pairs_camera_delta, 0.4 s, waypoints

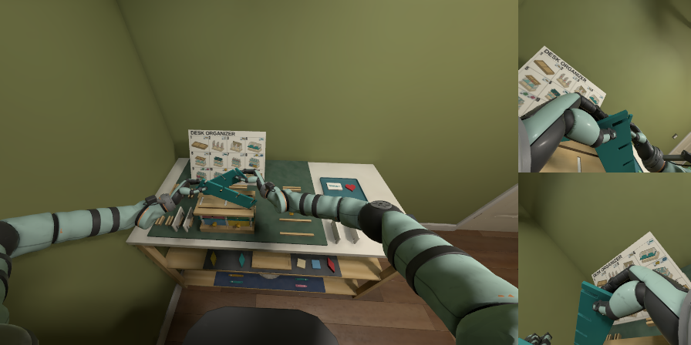R -83 12 671, -100 -5 5, 7 -72 69, 1, tips 13 32 104, 18 45 105, 4 46 105. L -193 50 615, 100 -4 3, 5 71 -70, 1, tips 12 -32 104, 17 -45 105, 3 -45 105. Base. Camera 1544, 0 -73 -68

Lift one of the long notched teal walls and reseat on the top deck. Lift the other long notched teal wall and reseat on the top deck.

R: position x=+3 y=+4 z=+4 grip=-1 thumb thumb_x=+2 thumb_y=+13 thumb_z=-5 index index_x=+0 index_y=-9 index_z=-4 middle middle_x=-1 middle_y=-5 middle_z=-2 | L: position x=-7 y=+5 z=+5 rotation rx=+0.0 ry=-0.1 rz=+0.0 grip=-1 thumb thumb_x=+1 thumb_y=-14 thumb_z=-5 index index_x=+0 index_y=+10 index_z=-5 middle middle_x=+1 middle_y=+5 middle_z=-3 | base forward=+0 left=+0 turn_left=+0.0
